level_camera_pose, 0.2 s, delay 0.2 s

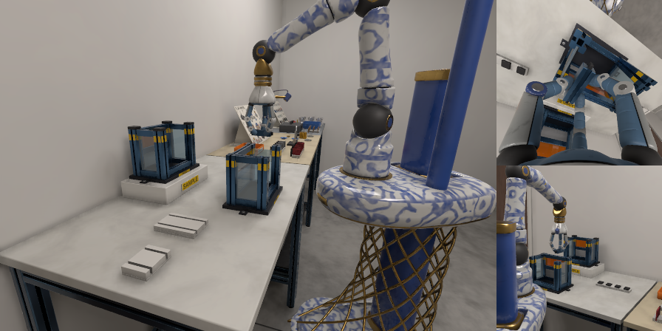R 47 128 878, -1 100 0, -32 -1 -95, 27, tips 0 -19 147, 20 12 147, -19 12 147. Base. Camera 355, 0 28 96, 100 -1 0
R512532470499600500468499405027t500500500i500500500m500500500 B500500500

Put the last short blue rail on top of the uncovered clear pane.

R511538467499600499468499405012t500514494i495490497m505490497
